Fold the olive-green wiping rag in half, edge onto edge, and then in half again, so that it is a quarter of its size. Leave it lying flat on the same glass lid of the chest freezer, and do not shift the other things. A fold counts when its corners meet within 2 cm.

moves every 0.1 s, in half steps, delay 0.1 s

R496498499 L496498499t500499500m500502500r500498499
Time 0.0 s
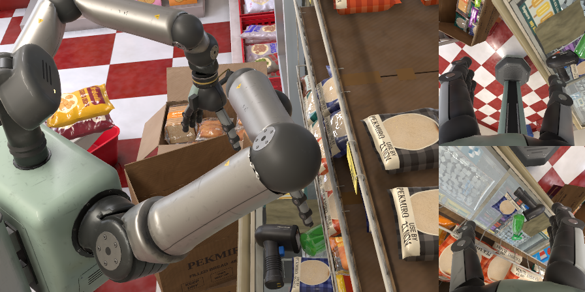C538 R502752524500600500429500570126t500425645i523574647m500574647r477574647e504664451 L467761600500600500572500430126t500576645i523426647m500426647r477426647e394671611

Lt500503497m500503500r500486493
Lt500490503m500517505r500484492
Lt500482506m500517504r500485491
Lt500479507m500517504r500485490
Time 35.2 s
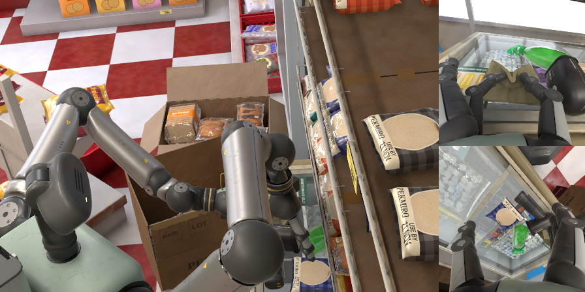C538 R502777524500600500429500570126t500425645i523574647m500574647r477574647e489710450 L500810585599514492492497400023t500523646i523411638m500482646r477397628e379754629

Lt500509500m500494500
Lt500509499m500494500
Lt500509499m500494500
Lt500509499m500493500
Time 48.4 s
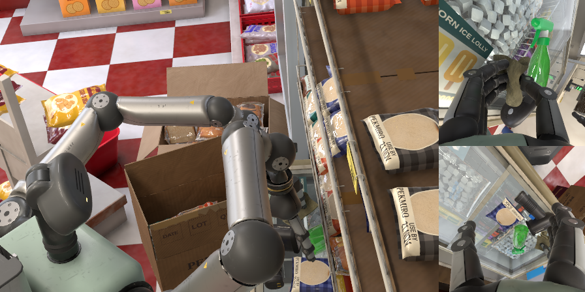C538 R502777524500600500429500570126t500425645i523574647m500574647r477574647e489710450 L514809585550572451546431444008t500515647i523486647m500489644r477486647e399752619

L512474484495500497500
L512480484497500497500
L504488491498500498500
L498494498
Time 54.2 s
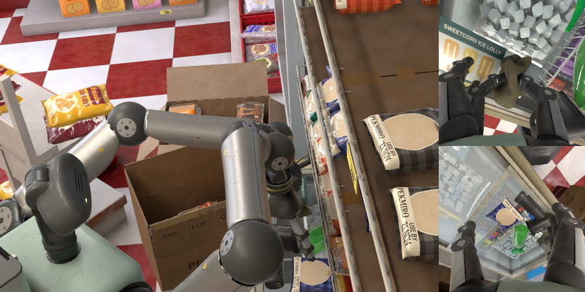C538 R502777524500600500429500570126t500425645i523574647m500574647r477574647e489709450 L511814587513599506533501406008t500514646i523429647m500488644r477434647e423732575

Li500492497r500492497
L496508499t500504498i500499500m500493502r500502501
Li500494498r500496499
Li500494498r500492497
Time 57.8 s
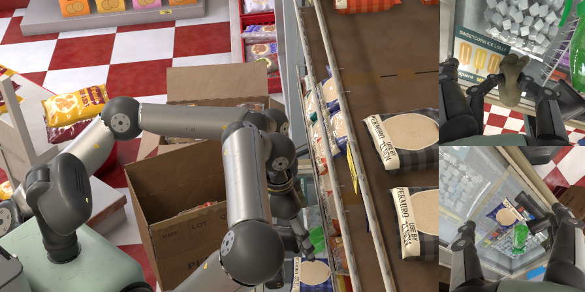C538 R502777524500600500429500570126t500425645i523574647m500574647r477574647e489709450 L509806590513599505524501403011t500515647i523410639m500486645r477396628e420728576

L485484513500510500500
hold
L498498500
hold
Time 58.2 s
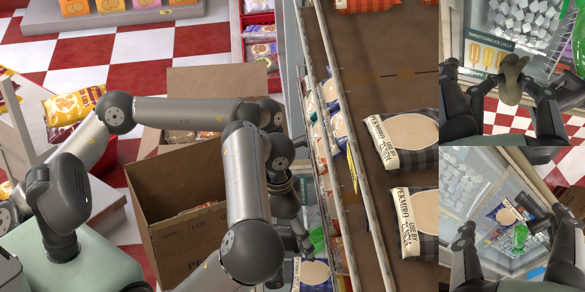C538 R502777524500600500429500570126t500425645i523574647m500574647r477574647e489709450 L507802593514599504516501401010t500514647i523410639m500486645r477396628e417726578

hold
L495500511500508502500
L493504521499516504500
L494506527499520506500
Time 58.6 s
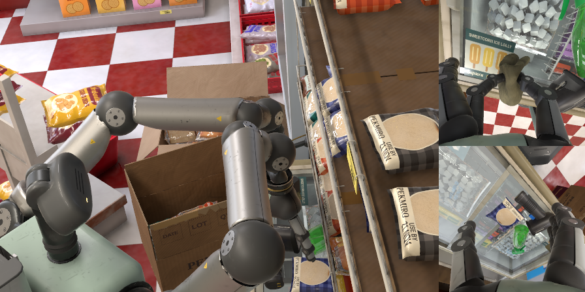C538 R502777524500600500429500570126t500425645i523574647m500574647r477574647e489709450 L507802593513599503516501401010t500514647i523410639m500486645r477396628e417726577

L496506528498520508500
L495510521501518506500
L495514511501516504500
L495518495500510502500
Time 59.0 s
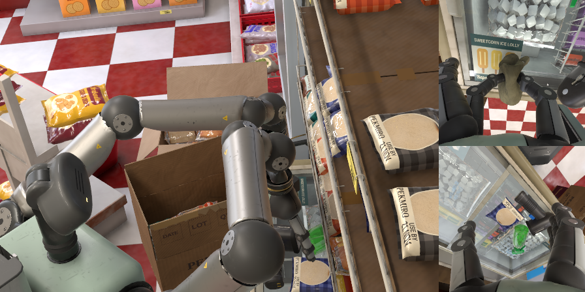C538 R502777524500600500429500570126t500425645i523574647m500574647r477574647e489709450 L506805599508600501500501400010t500514647i523410639m500486645r477396628e420729577

L495518485
L495516476
L496512472
L496510471
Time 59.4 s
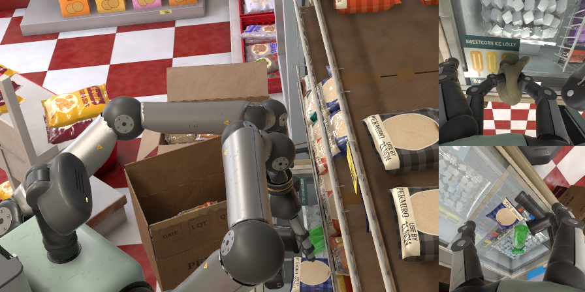C538 R502777524500600500429500570126t500425645i523574647m500574647r477574647e489709450 L506809597507600501495501400010t500514647i523410639m500486645r477396628e420729577

L496508471
L496504471
L496502471
L497502469
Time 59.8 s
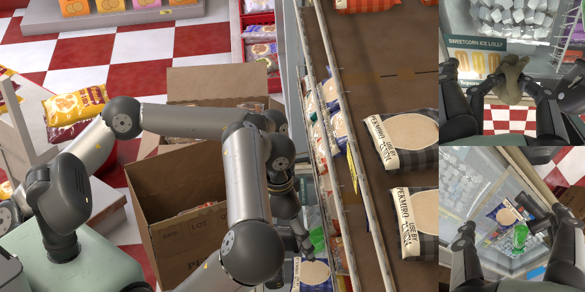C538 R502777524500600500429500570126t500425645i523574647m500574647r477574647e489709450 L506811590507600501495501400010t500514647i523410639m500486645r477396628e420729576

L496504471
L496502483
hold
hold
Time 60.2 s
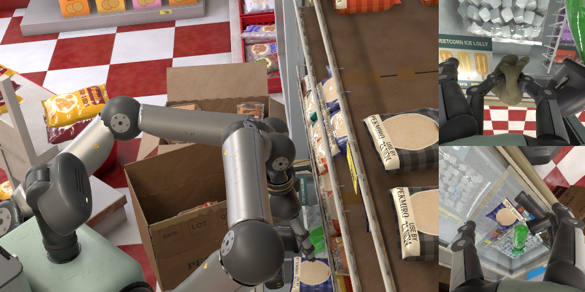C538 R502777524500600500429500570126t500425645i523574647m500574647r477574647e489709450 L506812585507600501495501400010t500514647i523410639m500486645r477396628e420728575

hold
hold
hold
L493498503500500490500
L488496508499500477500
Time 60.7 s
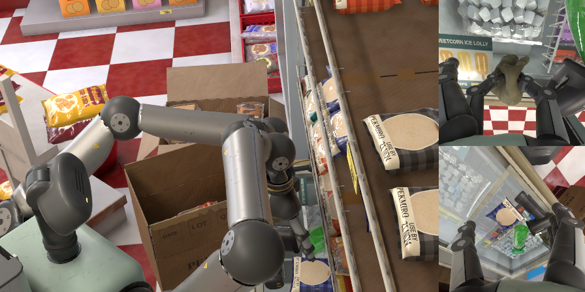C538 R502777524500600500429500570126t500425645i523574647m500574647r477574647e489709450 L506812585507600501495501400010t500514647i523410639m500486645r477396628e420728575

L486492509498500471500
L486490509498500471500
L488490508498500473500
L490492506498502473500
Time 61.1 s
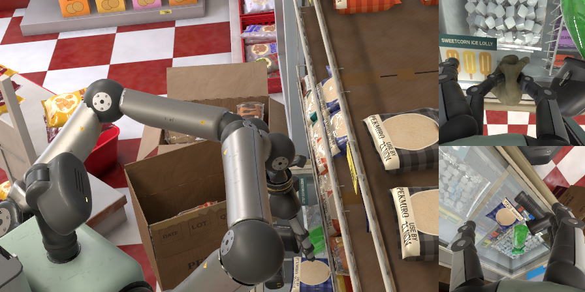C538 R502777524500600500429500570126t500425645i523574647m500574647r477574647e489709450 L504811587526597500496501400010t500514647i523410639m500486645r477396628e409723588

L493496503498502483500
hold
hold
hold
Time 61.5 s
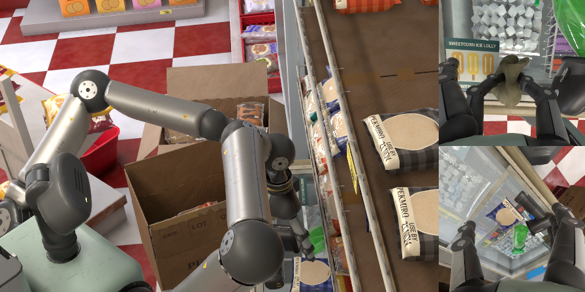C538 R502777524500600500429500570126t500425645i523574647m500574647r477574647e489710450 L503810587538593499495501400010t500514647i523410639m500486645r477396628e402722595

hold
L496498501
L495498503
L493498503
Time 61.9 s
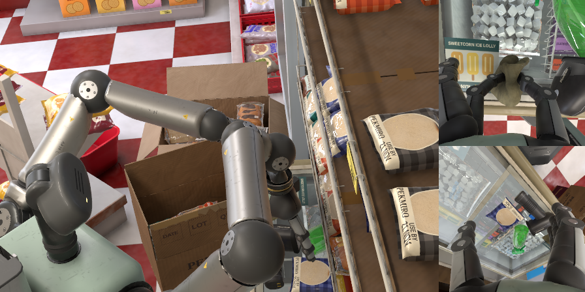C538 R502777524500600500429500570126t500425645i523574647m500574647r477574647e489710450 L503810587537593499495501400010t500514647i523410639m500486645r477396628e402722595

hold
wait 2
Lt500504498m500494501
L498498500t500505499m500493502
Lt500506499m500493502
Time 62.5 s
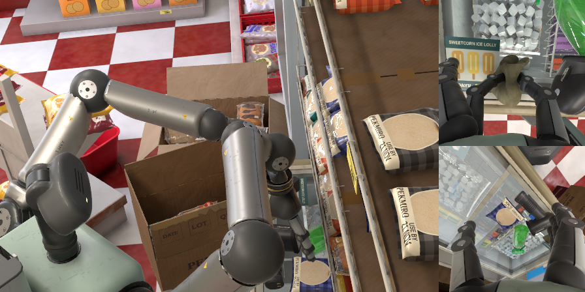C538 R502777524500600500429500570126t500425645i523574647m500574647r477574647e489710450 L503810588537593499495501400010t500514647i523410639m500486645r477396628e401722596

Lt500508500m500493501
Lt500509500m500494500
Lt500509500m500494500
Lt500509500m500494500
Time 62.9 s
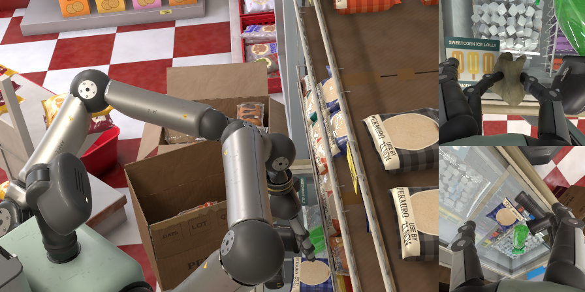C538 R502777524500600500429500570126t500425645i523574647m500574647r477574647e489710450 L503810588537593499495501400025t500521646i523410639m500478647r477396628e401722596

Lt500510500m500493500
Lt500510500m500493500
Lt500510500m500493500
Lt500510499m500493500
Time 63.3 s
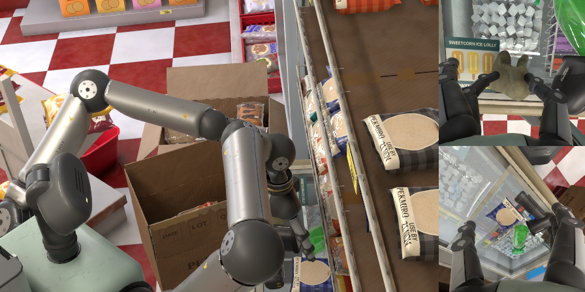C538 R502777524500600500429500570126t500425645i523574647m500574647r477574647e489710450 L503810588537593499495501400045t500532646i523410639m500470647r477396628e401722596

Lt500510499m500493500
Lt500509499
hold
L498498500m500498500
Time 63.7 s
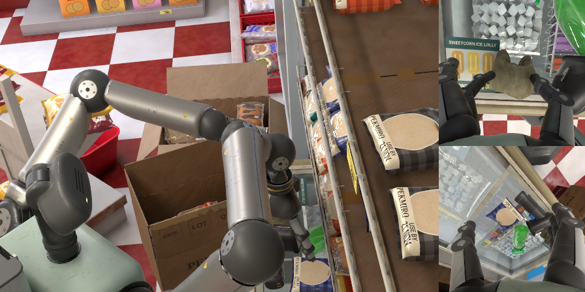C538 R502777524500600500429500570126t500425645i523574647m500574647r477574647e489710450 L503810588537593499495501400061t500541645i523410639m500463647r477396628e401722596

hold
L498498498
hold
L498498500
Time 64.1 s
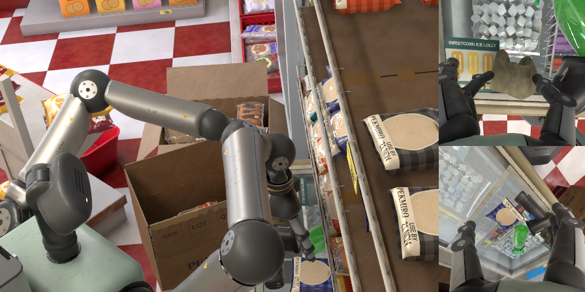C538 R502777524500600500429500570126t500425645i523574647m500574647r477574647e489710450 L503810587537593499495501400067t500546645i523410639m500461647r477396628e401722595

hold
L498500500501500506500
L498504498502502517500
L501506494503504525500
L501506494504504529500
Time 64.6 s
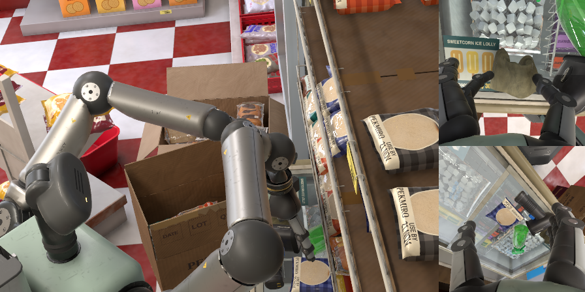C538 R502777524500600500429500570126t500425645i523574647m500574647r477574647e489710450 L503810587534594499495501400067t500546645i523410639m500461647r477396628e404722592

L499510496503502523500
L499516496501502515500
L496518499
L496516501500500502500
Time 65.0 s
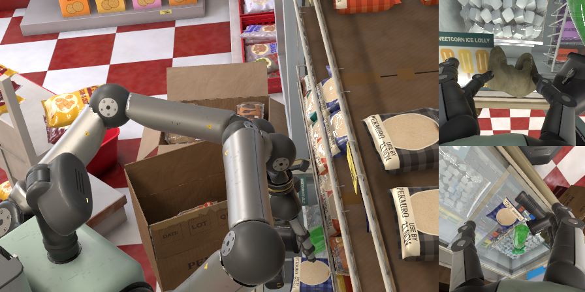C538 R502778524500600500429500570126t500425645i523574647m500574647r477574647e489709450 L503813586516599500492501400067t500546645i523410639m500461647r477396628e414725583

L496510501
hold
hold
L498504500500500500500
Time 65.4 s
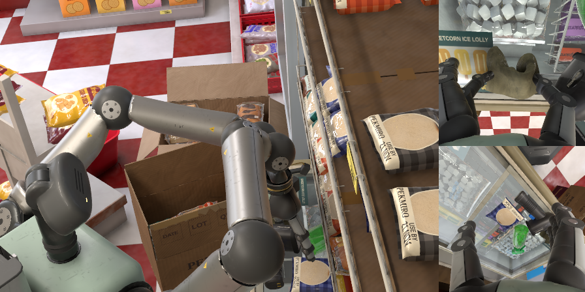C538 R502777524500600500429500570126t500425645i523574647m500574647r477574647e489709450 L503815586514599500492501400067t500546645i523410639m500461646r477396628e415726583

hold
Lt500507500i500496497m500492500
hold
Lt500507500m500492500
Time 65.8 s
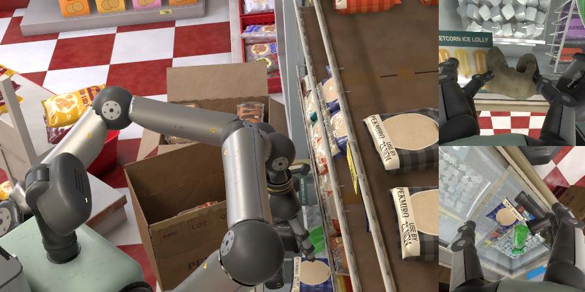C538 R502777524500600500429500570126t500425645i523574647m500574647r477574647e489709450 L503815586514599500492502400068t500547645i523410638m500461646r477396628e415726583

Lt500506500m500493500
Lt500505500
Lt500504500
Lt500503500
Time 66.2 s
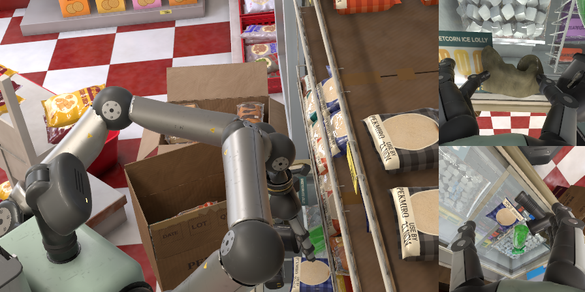C538 R502777524500600500429500570126t500425645i523574647m500574647r477574647e489709450 L503815586514599500492502400083t500554645i523407636m500454646r477396628e415726583

hold
hold
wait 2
L492486500499500496500t500499500
L484472499498500489500t500499500
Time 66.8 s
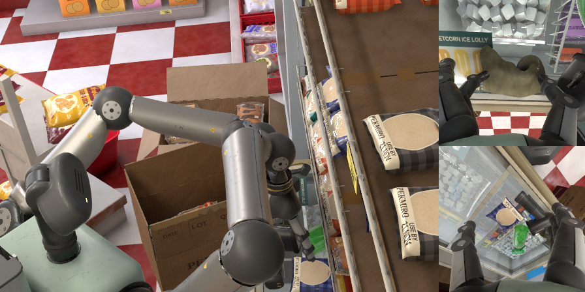C538 R502777524500600500429500570126t500425645i523574647m500574647r477574647e489709450 L503815586514599500492501400086t500556645i523406636m500453646r477396628e415726583

L471472500498498481500m500498501
L463480502498496479500t500501500m500498501
L473488500497498485500t500501500
L490496498m500499500
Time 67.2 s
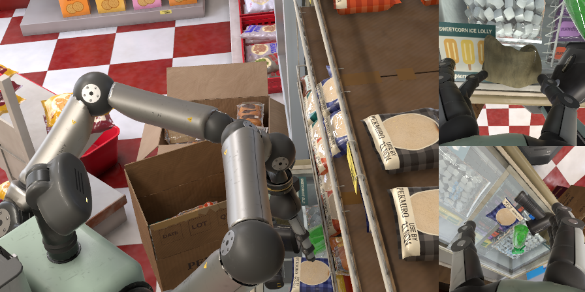C538 R502777524500600500429500570126t500425645i523574647m500574647r477574647e489709450 L498810586527596500494501400088t500556645i523406636m500450647r477396628e404721591

L498500498500500500500
hold
Lt500491500i500504503m500508500
Lt500488501i500508505
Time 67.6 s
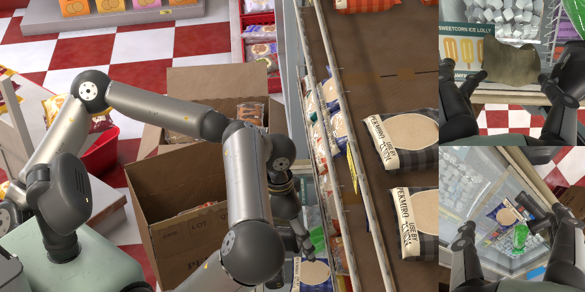C538 R502778524500600500429500570126t500425645i523574647m500574647r477574647e489710450 L498811586528596499494501400089t500556645i523406636m500449647r477396628e402720593

Lt500488501m500508500
Lt500488501i500508505m500508500
Lt500488500i500508504m500507500
Lt500488500i500507504m500507500
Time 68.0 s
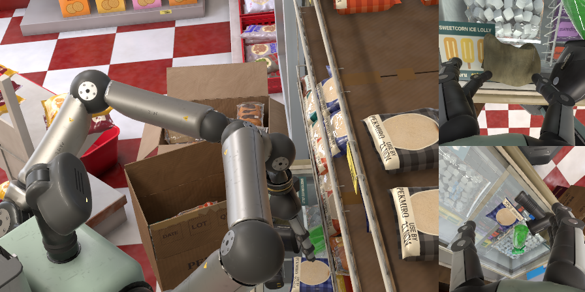C538 R502777524500600500429500570126t500425645i523574647m500574647r477574647e489710450 L498810586528596499494501400067t500544646i523415641m500459647r477396628e402720593

Lt500487499i500507504m500506500
Lt500489499i500506503m500506500
Li500506503m500506500
Lm500506500
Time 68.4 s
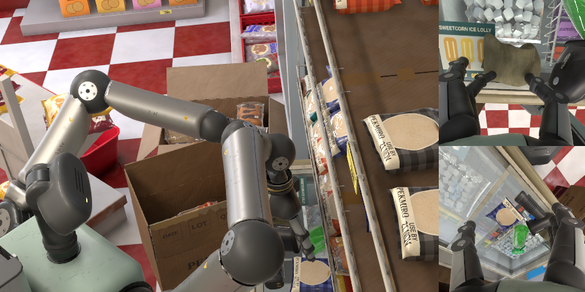C538 R502777524500600500429500570126t500425645i523574647m500574647r477574647e489710450 L497810586528596499494501400047t500531645i523423645m500466647r477396628e402720593

Lm500506500
Lm500505500
hold
L496498501500500498500m500502500
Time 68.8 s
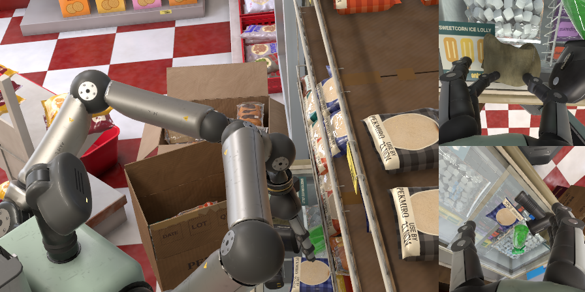C538 R502777524500600500429500570126t500425645i523574647m500574647r477574647e489710450 L497810586528596499494501400038t500528645i523426647m500472647r477396628e402720593

L487504501499500485500
L479508502498500473500
L477514501498500473500
L482518500498500479500
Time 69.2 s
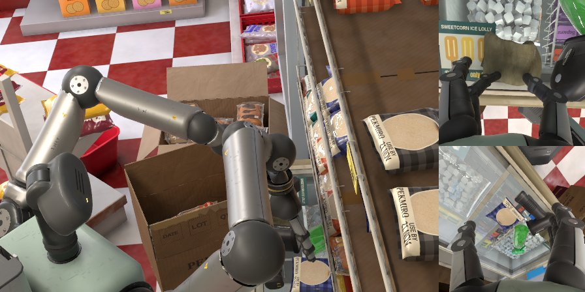C538 R502777524500600500429500570126t500425645i523574647m500574647r477574647e489710450 L496811586537593499494501400037t500528645i523426647m500474647r477396628e396720598

L492520498
L496518499
L498512498
hold
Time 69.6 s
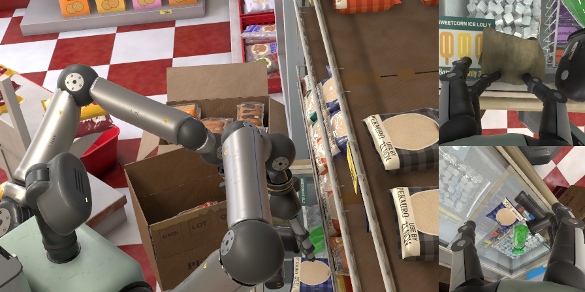C538 R502777524500600500429500570126t500425645i523574647m500574647r477574647e489710450 L494815586546589499494502400036t500527645i523426647m500474647r477396628e392722604

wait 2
Lt500493501m500504501
Lt500496502m500507498
Lt500496502m500508498
L496504501500500500500t500495501m500508498
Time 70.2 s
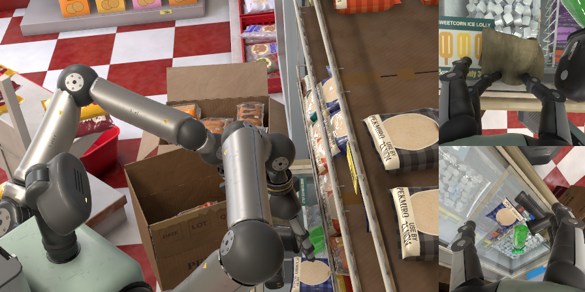C538 R502777524500600500429500570126t500425645i523574647m500574647r477574647e489710450 L494815586546589498494501400030t500524645i523426647m500476647r477396628e392722604

Lt500494501m500506499
L498506502t500493500m500506499
Lt500492500m500506499
Lt500492499m500506499
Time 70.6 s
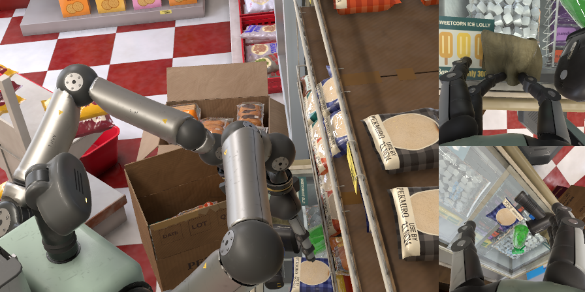C538 R502777524500600500429500570126t500425645i523574647m500574647r477574647e489710450 L494815586546589498494501400017t500518646i523426647m500484645r477396628e392722604

Lt500493499m500506499
Lm500506498
Lm500506498
hold
L496502501m500506498
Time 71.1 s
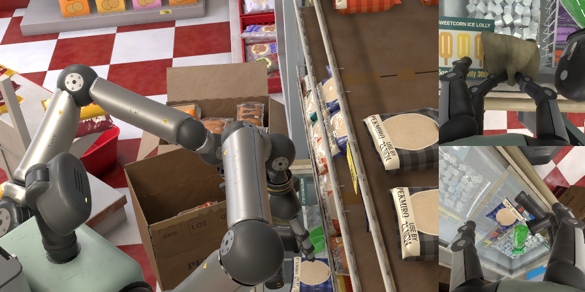C538 R502777524500600500429500570126t500425645i523574647m500574647r477574647e489710450 L494815586546589498494501400008t500513646i523426647m500487645r477396628e392722604

L498492502502500502500
L500478500501500504500
L502464498500500508500m500506498
L502452498501500513500
